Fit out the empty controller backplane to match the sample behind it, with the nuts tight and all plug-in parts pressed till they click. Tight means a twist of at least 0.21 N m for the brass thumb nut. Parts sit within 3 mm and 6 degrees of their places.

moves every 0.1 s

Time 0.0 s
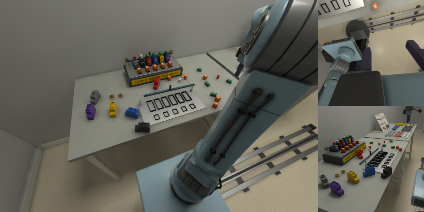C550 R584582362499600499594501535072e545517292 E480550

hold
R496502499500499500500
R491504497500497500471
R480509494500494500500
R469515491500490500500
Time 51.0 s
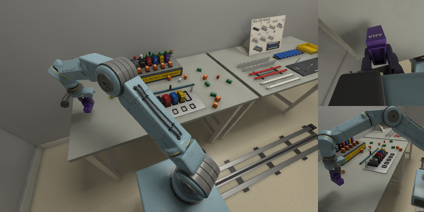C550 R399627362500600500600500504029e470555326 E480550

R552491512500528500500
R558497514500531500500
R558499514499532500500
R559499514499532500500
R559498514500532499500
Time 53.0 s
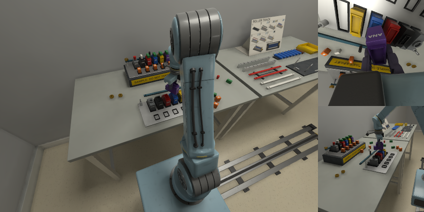C550 R525622392500600499431500428029e519528323 E480550

R558500514500531499500
R550505512501527499500
R539514509501521500500
R524524506500513500500
R510531502500505500500e506511517
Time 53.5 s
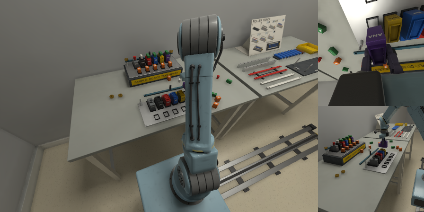C550 R549628398500600499406500465029e524533333 E480550

R501528500
R500518500
R499509500
hold
hold
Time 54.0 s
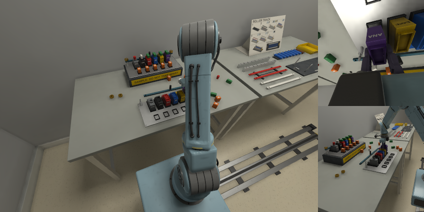C550 R549637397500600500406500465029e526536337 E480550

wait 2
R500504500
R499508500499501501500
R499510500
R500509500
R500508499
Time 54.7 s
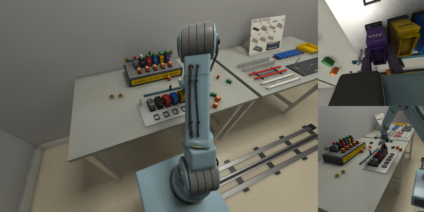C550 R549640398500600499406499466029e526538339 E480550

R500509500
R500509500
R500508500
R500507500
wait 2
R500503500
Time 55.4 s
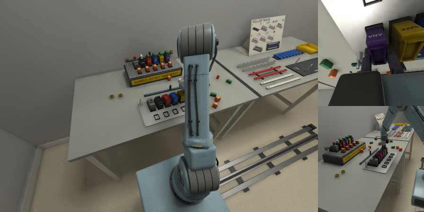C550 R549643398499600499406499466029e526539341 E480550

R500501500500500500510
R500500500500500500509
hold
hold
hold
hold
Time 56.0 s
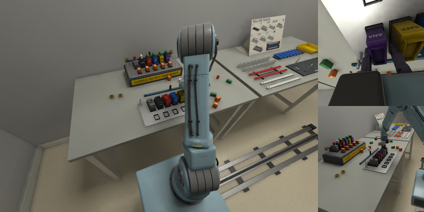C550 R549643398499600499406499466038e526539340 E480550

R502500500
R503499501
R503494501
R501486501
R499474501
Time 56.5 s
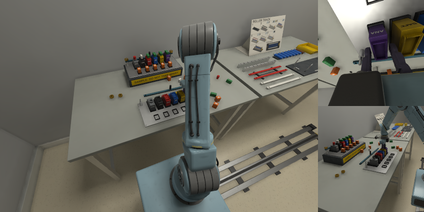C550 R550639398499600499406499466038e526538339 E480550

R494467503
R479476513
R462491524500501500488
R452501530500502499500
R452504530501502499500
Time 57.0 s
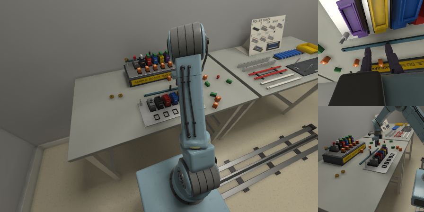C550 R533631408500600499405500468026e519539339 E480550

R457508527501502500500
R466512521e486516514
R480514513
R491513506
R499508501
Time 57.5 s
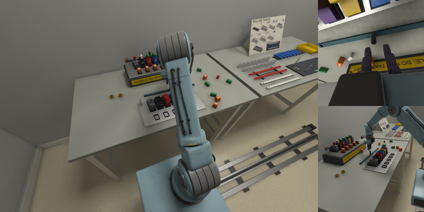C550 R521637416500600500405500469026e511546345 E480550

hold
hold
R500500500
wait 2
R500504500
R501509500
R501516499
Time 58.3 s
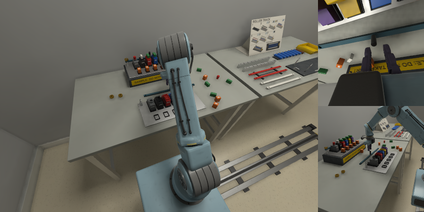C550 R521639416500600500405500469026e511547346 E480550

R501519498
R499516498
R498510499
R498505499
hold
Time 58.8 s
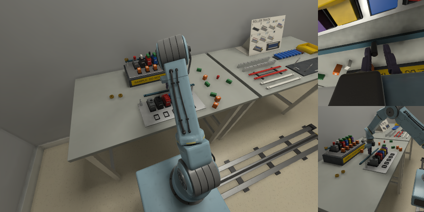C550 R521646415500600500405500469026e510550348 E480550

hold
R500500500501500500474
hold
R500500500500500500500
hold
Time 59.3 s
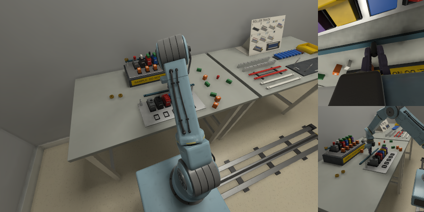C550 R521646415500600500405500469013e510550348 E480550

hold
hold
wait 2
R500495499
R499488497
R497478490
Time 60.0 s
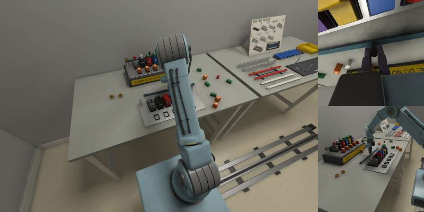C550 R520644415500600500405500469013e510548347 E480550

R495470481500499500500
R491465471
R489464465500498500500
R489473465
R491484468499499500500
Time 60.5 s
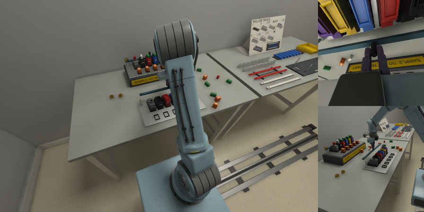C550 R516629402500600501406500467013e510534330 E480550

R494498480499499500500
R497507492
R499507499
R500502500
hold
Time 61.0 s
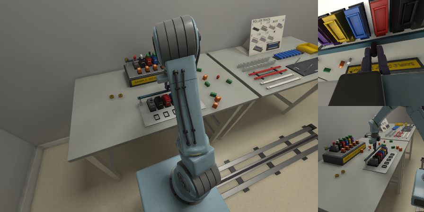C550 R514628394500600500406500466013e509532326 E480550

hold
hold
R501502500
R502504500
R502506499
R501506499
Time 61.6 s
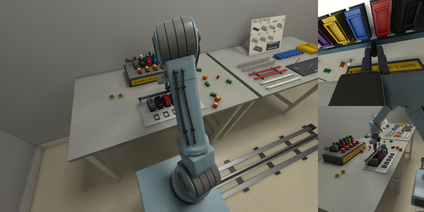C550 R515630394500600500406500466013e509532327 E480550

R500506500
R500506501e504502504
R500507500
R500507500499500502500
R501506500
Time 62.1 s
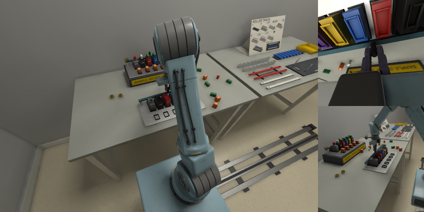C550 R515632395501600501406501466013e509533328 E480550

hold
hold
R501501500
R501496500
R501490500
R501488500
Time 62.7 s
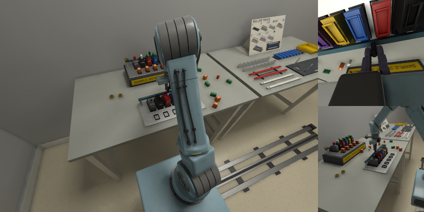C550 R515630394500600500406500466013e510532327 E480550

R500492500
hold
hold
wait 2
R500501501
R499503501500499501500
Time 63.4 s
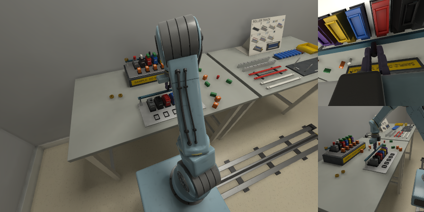C550 R515628394499600500406499466013e511532327 E480550

R499505501
R500506500
R500506500
R500506500
R500506500
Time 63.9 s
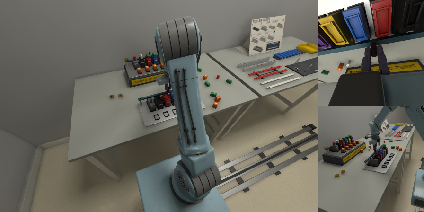C550 R515632395499600500406499465013e510533328 E480550

R500506500
hold
hold
hold
R500504500
R500508500
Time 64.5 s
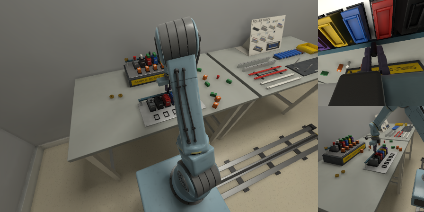C550 R515634395499600500406499465013e510534330 E480550

R500510500
R500508500
R500505500
hold
hold
R500503500500500500510
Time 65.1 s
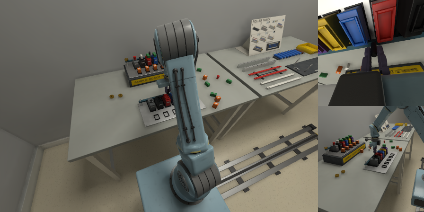C550 R515637395499600500406499465013e510535331 E480550

hold
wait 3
R500500500
hold
hold
R502500501
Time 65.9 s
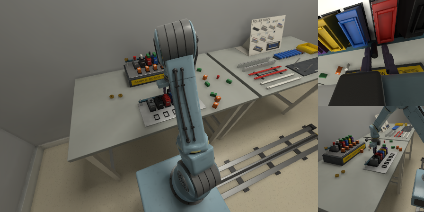C550 R515637395499600500406499465023e510535331 E480550

R504499502
R504494501
R501486500
R498473500500498500500
R492466501500494500500
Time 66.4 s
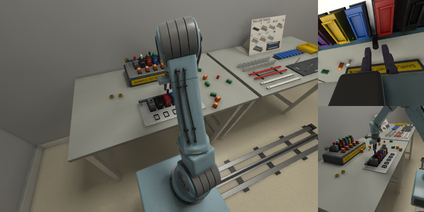C550 R515629395499600500407499463023e511533328 E480550

R474478502502482500500
R455498503502470501517
R444509504502462501500
R440512505503459502500
R439513504502458503500
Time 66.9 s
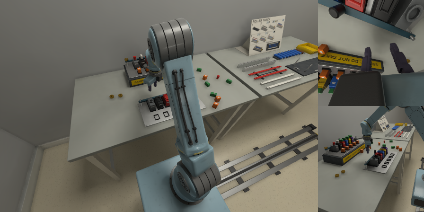C550 R492628397496600503440499420040e506533328 E480550

R441514504502459503500
R441514504502459503500e489517518
R440513504501459503500e488520521
R442513504500459503500e486524522
R441513503500459503500
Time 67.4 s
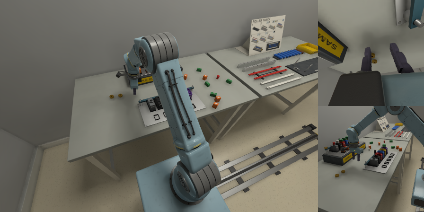C550 R457637399489599497521500402040e499544338 E480550

R442513503499460503500
R443513502499461503500
R453512502499467503500
R463511501499474502500
R477511501499484501500
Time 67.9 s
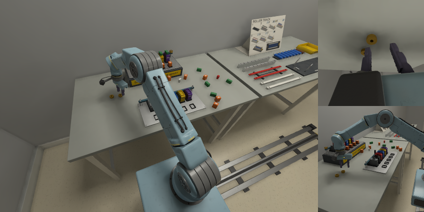C550 R433642400489599488571500430040e488561348 E480550

R487510500499491501500
R496506501
hold
hold
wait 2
R501503501
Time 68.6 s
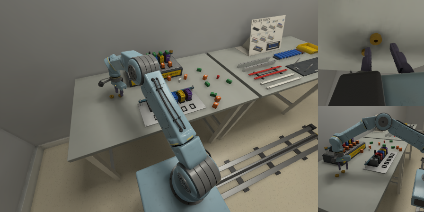C550 R430645400489598487577500436040e485566349 E480550

R501506503
R501511504
R501514503501500499500
R502512501
R501508499
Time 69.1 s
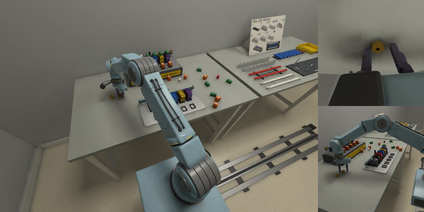C550 R430651402489599487577500436040e485568351 E480550

R501504499
hold
hold
R500500500500500500460
hold
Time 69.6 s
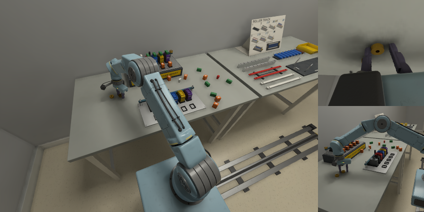C550 R431652401489599487577500436038e485569351 E480550

hold
hold
hold
hold
hold
hold
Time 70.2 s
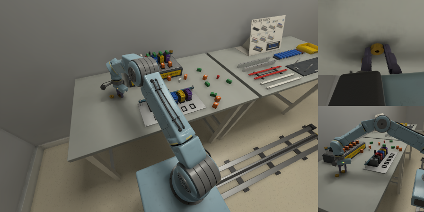C550 R431652401490599487577500436027e485569351 E480550

R501493499500499500500
R504486497500496500500
R513478491500489500500
R524474485499481500500
R536475476499472500500
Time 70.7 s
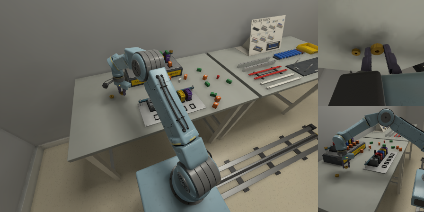C550 R438642396492599485589500454027e490560348 E480550

R544479470500464499500
R549480467500460499500e537462483
R548482467499461499500e537466482
R544485471499465499500
R534490476500472499500
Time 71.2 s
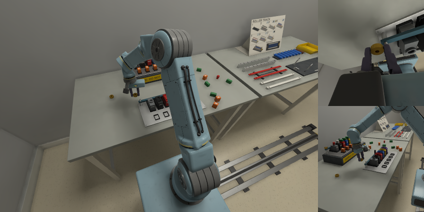C550 R462633380503599484598500519027e508541339 E480550

R523497484500480499500
R514501491500488499500
R506503497499495500500
hold
R500500499500500500500
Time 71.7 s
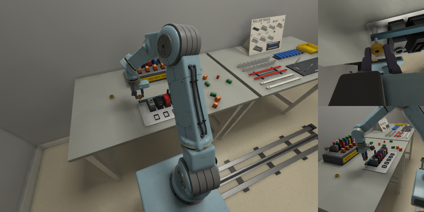C550 R468633376506598484594500535027e512538336 E480550

hold
R500499500
hold
hold
hold
R501503500
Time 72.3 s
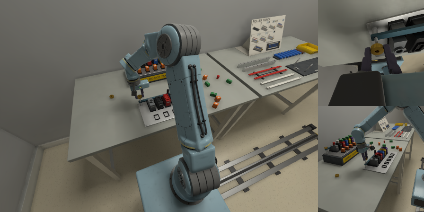C550 R468633376506599484594500535027e512537335 E480550

R501506500
R501509500
R500510500
R500510500499500499500
R500509500
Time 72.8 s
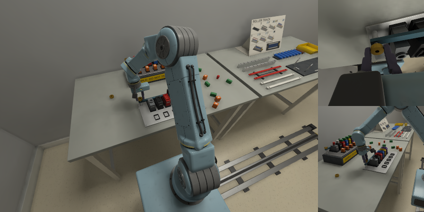C550 R468637376507598483594499535027e511539337 E480550

R500506500500500500500
hold
hold
R500500501
R500499501500500500511
hold
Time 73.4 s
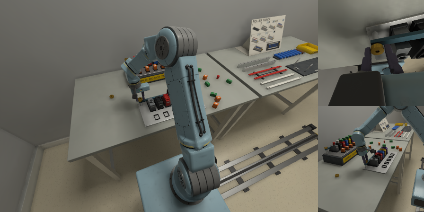C550 R468638376507598483594500534033e511540338 E480550

hold
hold
R501500500501498500500
R500500498502486501500
R500500496502472502500
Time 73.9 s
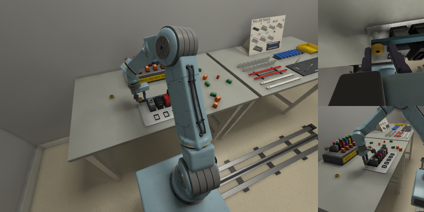C550 R468638376507599485591500542038e511539338 E480550

R502500495503460503500
R504501495504453503500
R506501496503452504500e516495499
R506501497502452505500e520497501
R508501499501451505500e521498502
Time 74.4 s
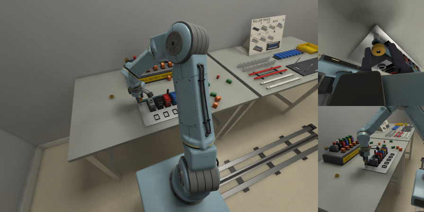C550 R470639374507600497529501596038e518537337 E480550

R507500499500451505500e522500504
R507500501499452504500
R507501502499452503500
R506501503499452502500
R506500505499451501500
